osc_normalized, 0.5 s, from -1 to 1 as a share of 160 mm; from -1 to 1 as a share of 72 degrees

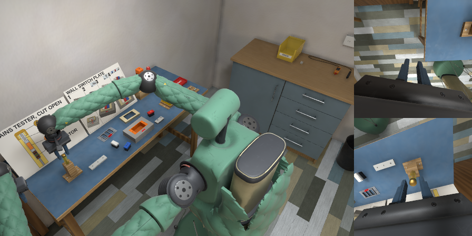R 648 474 994, 0 0 -100, -3 100 0, 31. L 552 723 983, 0 0 -100, -18 -98 0, 20. Camera -308 646 1987, 51 -52 -69, -72 -70 0

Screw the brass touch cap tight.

[0.006, 0.002, -0.001, -0.002, 0.002, 0.784, 0.43, 0.000, 0.000, 0.000, 0.000, 0.000, 0.000, 0.63]
